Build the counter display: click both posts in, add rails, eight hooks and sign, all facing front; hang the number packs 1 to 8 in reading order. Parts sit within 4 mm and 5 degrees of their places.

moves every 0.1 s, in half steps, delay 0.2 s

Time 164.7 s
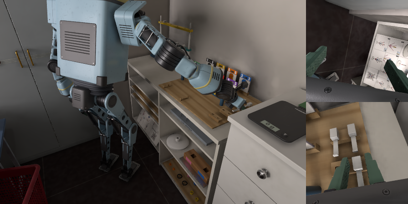C534 R613661466563570534546501411030e516579443 L371757601546580539572441537110e333637574

R500500500500500500470
hold
hold
hold
hold
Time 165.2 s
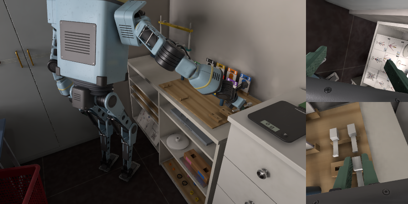C534 R614661466563570534546501411016e516579443 L370757601546580539572441537110e333637574

R500494500
R500488500
R500484500
R500482500
R500478500
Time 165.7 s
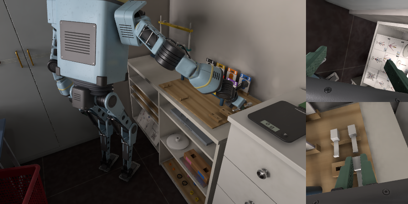C534 R614660466563570534546502411015e516578443 L371757601546580539572441537110e333637574

R499476502
R499482502
hold
hold
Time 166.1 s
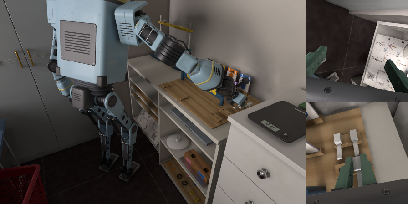C534 R613655466563570534546501411015e516574442 L371757601546580539572441537110e333637574

hold
hold
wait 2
Re506492502
Re514486504
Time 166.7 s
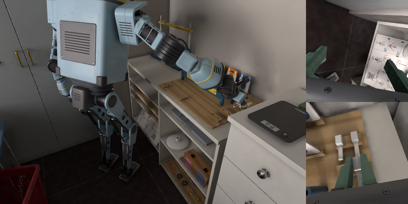C534 R614654466563570534546501411015e515573442 L371757601546580539572441537110e333637574

Re514484504
Re513480505
hold
Re511486505
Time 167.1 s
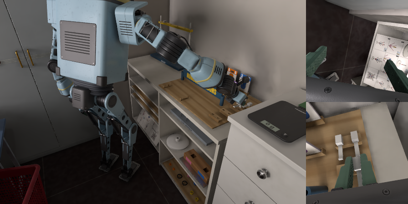C534 R614654466563569534546501411015e518569443 L371757602546580539572441537110e333637574

Re513482505
Re513484505
Re511488505
Re511488505
